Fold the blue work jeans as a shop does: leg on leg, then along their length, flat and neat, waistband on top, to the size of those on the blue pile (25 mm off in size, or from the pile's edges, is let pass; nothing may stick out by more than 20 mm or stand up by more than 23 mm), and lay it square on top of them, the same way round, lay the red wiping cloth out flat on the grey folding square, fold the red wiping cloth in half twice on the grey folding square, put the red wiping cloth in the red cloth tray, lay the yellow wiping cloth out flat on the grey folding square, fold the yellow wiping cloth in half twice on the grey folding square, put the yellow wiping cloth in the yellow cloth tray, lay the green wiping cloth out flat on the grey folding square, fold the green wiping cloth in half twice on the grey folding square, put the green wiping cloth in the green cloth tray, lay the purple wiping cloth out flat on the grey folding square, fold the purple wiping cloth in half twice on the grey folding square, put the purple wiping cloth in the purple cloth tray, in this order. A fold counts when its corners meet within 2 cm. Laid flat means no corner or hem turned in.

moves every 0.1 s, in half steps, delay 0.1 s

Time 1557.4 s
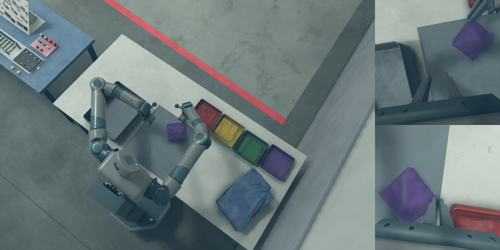C570 R517999454494600493560510579011e542942384 L448999440500600500580500440040e370935473

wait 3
R500506494500500500497
R500504494
hold
R500504494500500500504
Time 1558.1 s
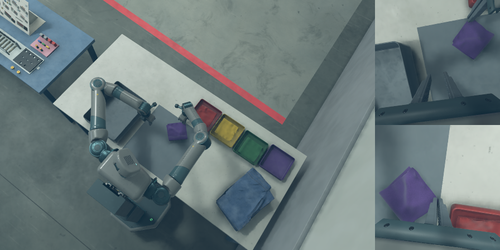C570 R516999454494600492560510579006e542942384 L448999440500600500580500440040e370935473

hold
R500504494500500500497
hold
R500504494
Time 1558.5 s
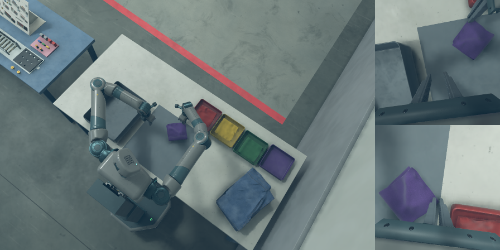C570 R516999454494600492560510579004e542942384 L448999440500600500580500440040e370935473

R500504494500500500506
hold
hold
hold
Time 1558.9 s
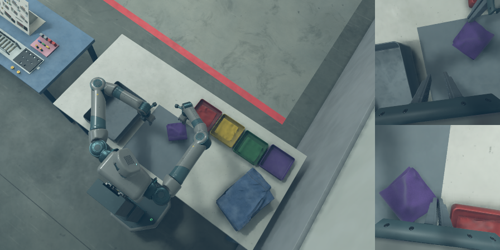C570 R516999453494600492560510579006e542942384 L448999440500600500580500440040e370935473

hold
R500504497501500499500
R500502497503500497500
R501500496507500495500
R501498496507500495500
R500498494507500495500
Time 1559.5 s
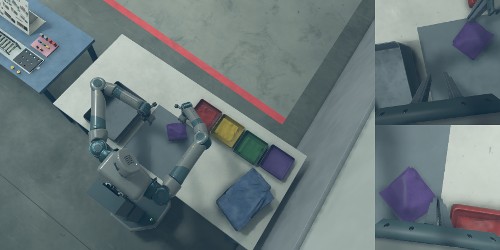C570 R516999453495600493560508579006e542942384 L448999440500600500580500440040e370935473

R498498493
R495498490
R494498486501500499500
R492498485
